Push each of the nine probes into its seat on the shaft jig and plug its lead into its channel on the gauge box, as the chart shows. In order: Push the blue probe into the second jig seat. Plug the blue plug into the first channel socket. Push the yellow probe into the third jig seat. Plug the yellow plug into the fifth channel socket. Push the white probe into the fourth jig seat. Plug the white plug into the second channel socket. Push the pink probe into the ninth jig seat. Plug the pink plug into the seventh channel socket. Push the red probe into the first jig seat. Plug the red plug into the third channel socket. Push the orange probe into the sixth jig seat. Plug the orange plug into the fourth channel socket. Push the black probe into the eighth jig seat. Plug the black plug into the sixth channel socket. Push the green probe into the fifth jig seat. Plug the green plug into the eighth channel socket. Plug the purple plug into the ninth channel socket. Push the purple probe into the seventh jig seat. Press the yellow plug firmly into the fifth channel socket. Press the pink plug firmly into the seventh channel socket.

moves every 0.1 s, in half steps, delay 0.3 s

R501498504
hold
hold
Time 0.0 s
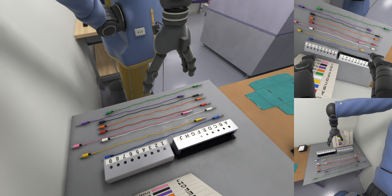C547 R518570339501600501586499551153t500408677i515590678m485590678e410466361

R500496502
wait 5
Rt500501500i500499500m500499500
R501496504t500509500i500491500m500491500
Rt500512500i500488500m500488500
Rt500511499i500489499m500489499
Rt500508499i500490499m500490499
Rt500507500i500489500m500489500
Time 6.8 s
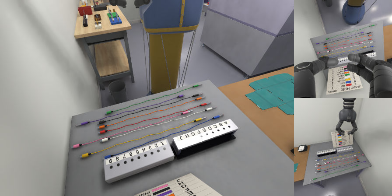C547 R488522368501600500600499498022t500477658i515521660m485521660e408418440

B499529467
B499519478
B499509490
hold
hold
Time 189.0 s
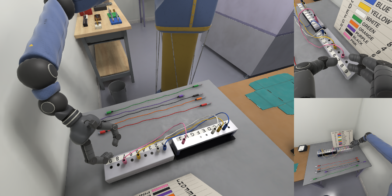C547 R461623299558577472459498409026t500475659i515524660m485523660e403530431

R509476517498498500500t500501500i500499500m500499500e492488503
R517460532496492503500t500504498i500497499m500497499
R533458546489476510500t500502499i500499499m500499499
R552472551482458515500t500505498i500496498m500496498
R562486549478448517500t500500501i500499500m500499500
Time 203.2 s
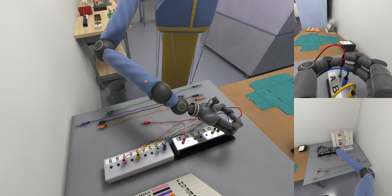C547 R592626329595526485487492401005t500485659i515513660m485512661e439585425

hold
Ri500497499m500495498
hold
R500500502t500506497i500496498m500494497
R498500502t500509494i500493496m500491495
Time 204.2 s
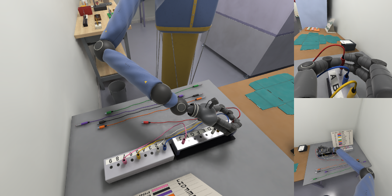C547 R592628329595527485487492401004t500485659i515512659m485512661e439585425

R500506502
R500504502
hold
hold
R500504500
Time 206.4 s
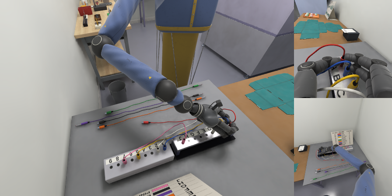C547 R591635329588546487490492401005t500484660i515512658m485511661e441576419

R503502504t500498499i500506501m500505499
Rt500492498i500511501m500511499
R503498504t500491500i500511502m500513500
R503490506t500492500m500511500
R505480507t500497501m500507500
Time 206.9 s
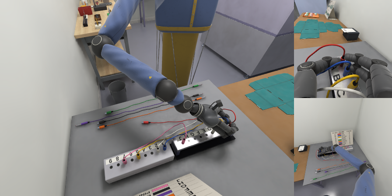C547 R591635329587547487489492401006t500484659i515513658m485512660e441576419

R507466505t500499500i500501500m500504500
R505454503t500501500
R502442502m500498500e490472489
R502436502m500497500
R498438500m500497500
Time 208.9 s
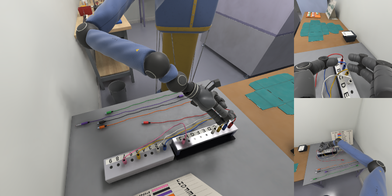C547 R575612333581557488490492401025t500476659i515523660m485523660e427558419

R388538525506496552500e497428482
R388542525506496552500e505438481
R388542525506496552500e513444478
R388544525506498552500e520450475
R390546525506498552500e524456474
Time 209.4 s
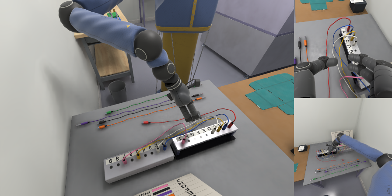C547 R544621339551586492495493400025t500476659i515523660m485523660e420538417

R395548526506496552500e532462471
R395554526506496552500e543430461
R400556523505498548500e554404455
R416554519503498536500
R437548513503500520500e522476485
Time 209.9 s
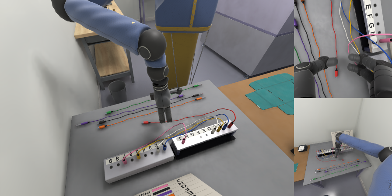C547 R514634346511599497500497400025t500476659i515523660m485523660e422526413

R457548512501500510500e511500492
R474532504
R493518505
hold
hold
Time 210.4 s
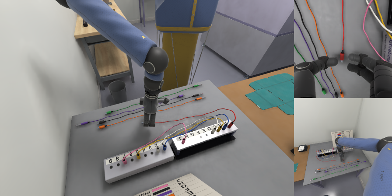C547 R494648350486599500501500400025t500476659i515523660m485523660e429513407

hold
hold
hold
R500498502
hold
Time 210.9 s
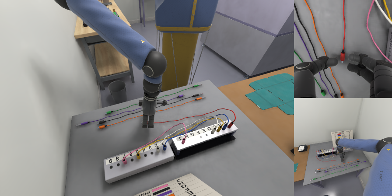C547 R493650351486599500502500400025t500476659i515523660m485523660e429515407

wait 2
R502504502500502500500
R504512501
R504516501500504500500
R502516500500504500500
R502518500
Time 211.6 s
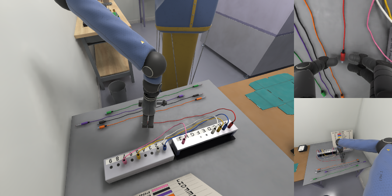C547 R493651351486599500501500400025t500476659i515523660m485523660e429515407

R502520502
R504518501
R502514502
R502510502
R502508502
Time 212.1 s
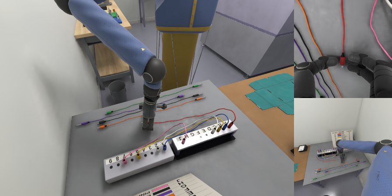C547 R493657351486599500499500400025t500476659i515523660m485523660e430519407

R502504502
R502502502i500501501
hold
hold
Rt500505500i500497501m500495500
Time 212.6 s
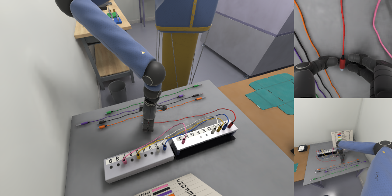C547 R493659350486599500499500400025t500476659i515522659m485523660e430521407

hold
Rt500505500i500496501m500495500
Rt500503500i500497501m500495500
Rt500503500i500497501m500495500
Rt500503500i500497502m500495500
Rt500498500i500497502m500501500
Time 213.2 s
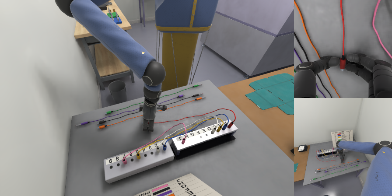C547 R493660350486599500499500400015t500481659i515518659m485518660e430522407

Ri500497502m500501500
Ri500496501
Ri500496501
Ri500496501
Rt500502500i500501501m500499500
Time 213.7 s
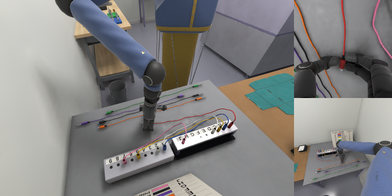C547 R493659350486599500499500400012t500480659i515513659m485516660e430521407

Rt500504498i500501500m500497498
Rt500507497i500499499m500496498
Ri500498499m500495498
Ri500497499
Rt500506497m500495498
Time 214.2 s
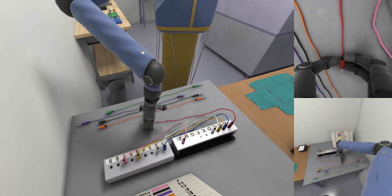C547 R493660351486599500499500400010t500481658i515511659m485515660e430521407

hold
hold
R502494502
R502488502
R502478502
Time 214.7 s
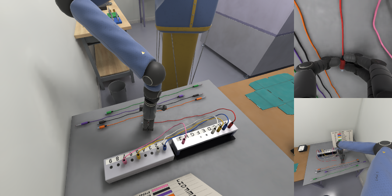C547 R493660350486599500499500400008t500482658i515511658m485515660e430522407

R502466500e498480500
R503446493500500498500t500504499i500497500m500496499e496468501
R506426483499502494500e485458508
R507412465490508477500t500504498i500497499e445466537
R508402444482514460500t500505498m500495498
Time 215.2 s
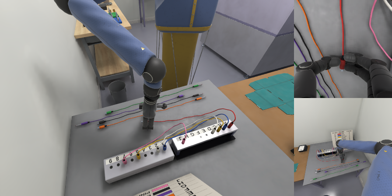C547 R493655350486599500499500400008t500483658i515511659m485515660e430519407

R506406434480516448500t500506497i500496498
R508418430479516444500i500495498m500494497
R511426424479516442500t500507497e417536579
R513428423481516440500e428542575
R513430423483516440500e443554565
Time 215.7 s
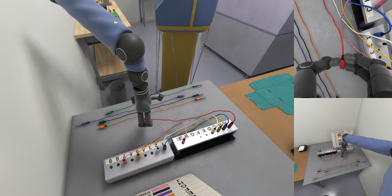C547 R495632337514598488488490401008t500483659i515511660m485515661e414512418

R511430422485514440500e456562559
R511440422485514438500e470576545
R510446422487512437500e483584537
R512462419489510437500e503598520
R511486424489510437500e517608506
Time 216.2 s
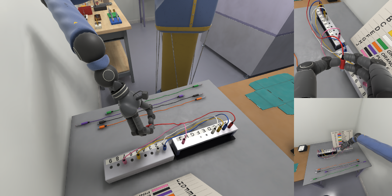C547 R499614317557577471469487406007t500483659i515511660m485515661e399521434

R507540450490508445500e524616509
R503590481491506453500e530630514
R502608500493504467500
R501598504495504482500
R503574504497502492500t500506497
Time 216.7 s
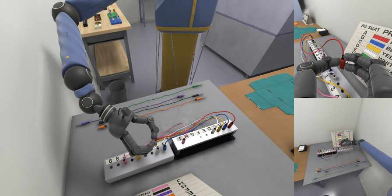C547 R501612299584539461458499409007t500483659i515511660m485515661e400543438

R503558504t500505497i500496498m500495498
R503534506500502498500
R500516510
R496504517
R497498519
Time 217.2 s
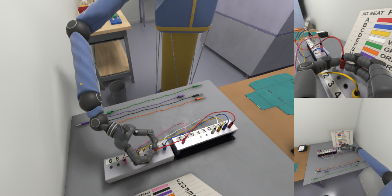C547 R501633299587528460457502410008t500483659i515511660m485515661e407563439

R498498514
hold
hold
R502498502
R501502504496498503500e503496493
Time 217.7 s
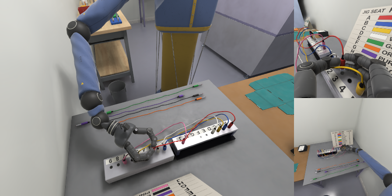C547 R500635303587527459457502410008t500483659i515511660m485515661e405564442

R501506504494498503500e505498493
R500508502
R503508504
R502506502
R502504502
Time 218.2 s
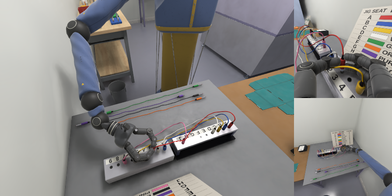C547 R500636303587528459458499409008t500483659i515511660m485515661e405564442

R502504502
R502504502
R502502502
hold
hold
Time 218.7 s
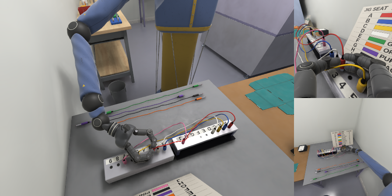C547 R500638303587528459458499409008t500483659i515511660m485515661e406565442

R502496502t500505498i500496498
R502490502t500506497i500495498m500494497
R502484502
R502482502
Rt500505498i500496498m500495498
R502492502
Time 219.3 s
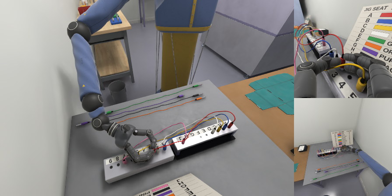C547 R500638303587528459458499409007t500484659i515510660m485514661e406565442

hold
hold
R501498504
hold
R500502502
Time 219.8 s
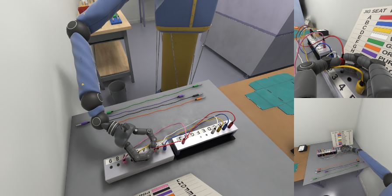C547 R500636303587527459457500410006t500483659i515510661m485514661e405564442

R502506502
R502508502
R502506502
R502504502
R502504502
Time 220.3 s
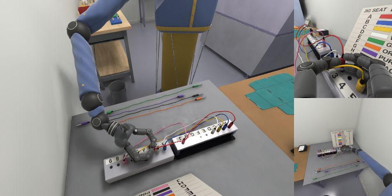C547 R500637303587527459457500409006t500483659i515510661m485514661e405564442

hold
Rt500506497m500494497
Ri500495497
Rt500507496i500494497m500493497
hold
R499500504
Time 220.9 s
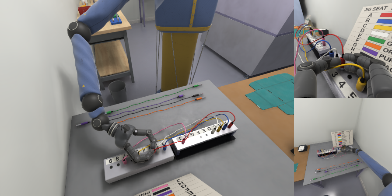C547 R500638303587527459458499409006t500484659i515510661m485514661e406565442

R495500507
R493500507
R491502507
R491502507
R493504505
R495504505
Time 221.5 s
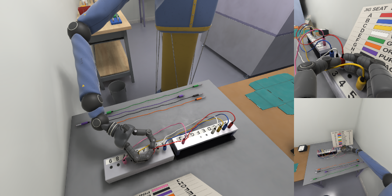C547 R499638303587527459458499409006t500484659i515510661m485514661e406565442

R497506505
hold
hold
hold
R495506505t500510494i500492495m500491495
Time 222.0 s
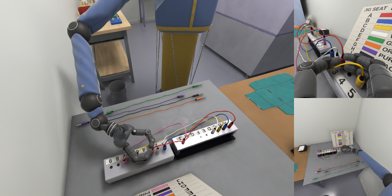C547 R498639303587527460458499409006t500484659i515510661m485514661e406565442

Rt500511494i500491495m500490495
R495508505
R495510505
R495512507502504500500
R495514507
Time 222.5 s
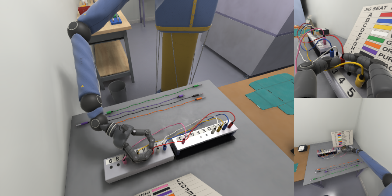C547 R498639303587527460459499409006t500484659i515510661m485514661e406565442

R495514507
R495514507502502502500
R495512507508504511500e495480491
R495512507513504522500
R495508507517504532500
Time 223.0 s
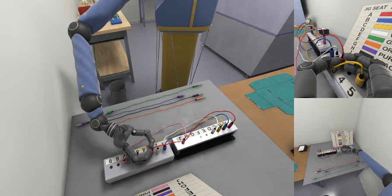C547 R498639303587528460458499409006t500483660i515510661m485514661e406565442

R493504507518504538500
R493504507520502541500
R495504507520502541500
R497504507521504543500e523426450
R495506507518504542500
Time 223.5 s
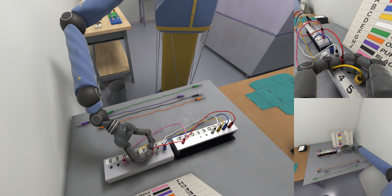C547 R497640303578551464458500409005t500483660i515510659m485511660e405553436

R495506507512504528500
hold
hold
R497506507501502504500
R501502504t500508494i500496499m500501499
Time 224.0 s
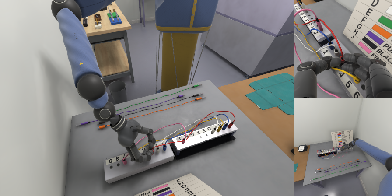C547 R497640303559576473458500409003t500483660i515510658m485507658e410536425

R502502502500502502500t500499498i500506501m500510501
R502500502t500493498i500513502m500514502
R503492504t500492499i500514502m500515502
R505480505t500493500i500513503m500512501
R507462505t500497500i500505501m500507501
